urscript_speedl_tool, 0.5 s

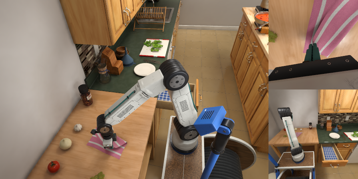R -217 954 572, 0 100 0, -2 0 100, 2. Camera 1924, -5 66 75, 100 8 0

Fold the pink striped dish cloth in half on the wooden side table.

speedl(in_tool([-0.060, -0.076, 0.043, 0.00, -0.01, -0.47]), a=5)
rq_move(250)
